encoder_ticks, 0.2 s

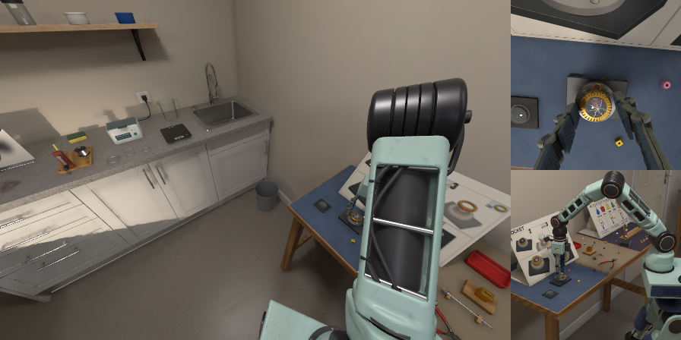R joints -15 39 -34 103 29 47 161, 517 -88 59, 0 0 -100, -24 -97 0, 53. Torso joints 404. Base. Camera -2 165 665, 69 27 -67, 36 -93 0
1876,2496,1665,3217,2379,2579,3879,53,404,0,0,2048

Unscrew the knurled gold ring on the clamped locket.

1876,2496,1665,3217,2379,2579,3879,35,404,0,0,2048
